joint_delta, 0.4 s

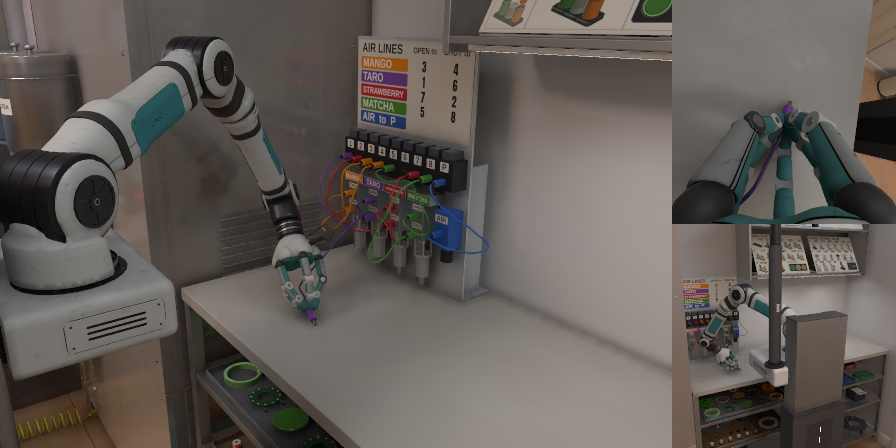R joints -32 60 82 -30 71 -99, 537 158 32, -14 -64 -75, -88 44 -21, 5, tips 0 -11 148, 10 -3 147, 4 7 147, -6 9 147, -9 -4 147. Torso joints 764. Base. Camera -81 -814 594, 55 77 -32, 81 -58 0

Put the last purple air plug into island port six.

R475451557440485499495t500503499i493502496m498496497r503494496l510503494 B500500500
